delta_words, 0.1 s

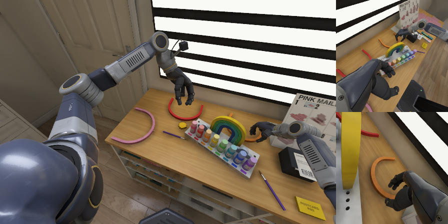R 485 607 396, 0 100 0, -8 0 100, 31, tips 15 23 125, 24 70 126, 6 70 125, -10 40 66, -21 39 60. L 66 349 396, 3 71 -71, -77 -43 -47, 33, tips 15 -23 124, 23 -71 125, 7 -71 125, -10 -40 66, -21 -39 60. Base. Camera 655, 0 72 70, 100 0 0

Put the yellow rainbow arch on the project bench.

R left 11 up 39 away 1 cw 4 open 1t500500500i500500500m500500500l501500499 L right 0t500500500m500500500r500500500l500500500 B500500500
